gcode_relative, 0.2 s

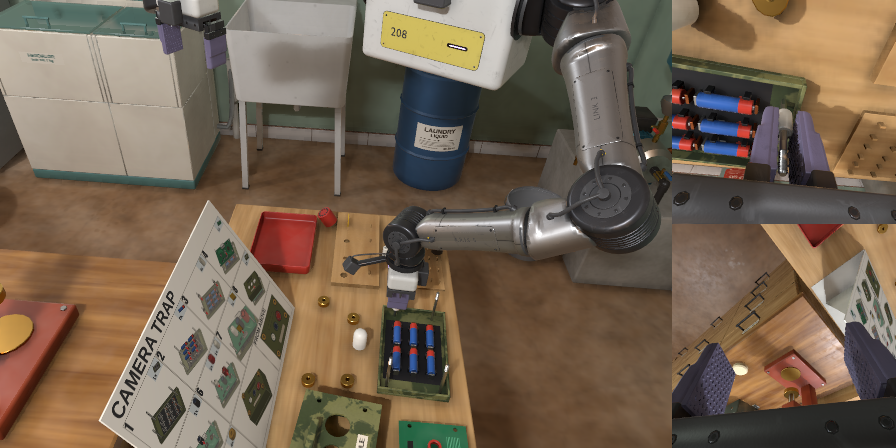R 410 -300 472, 0 0 -100, 0 100 0, 94. L 348 122 57, 0 0 -100, -90 -44 0, 13. Base. Camera 1013 372 803, -67 -40 -63, -55 84 4

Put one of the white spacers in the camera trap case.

T2 G91 G1 X-0.4 Y0.2 Z-13.4 A0.0 B0.0 C0.0 S8.0
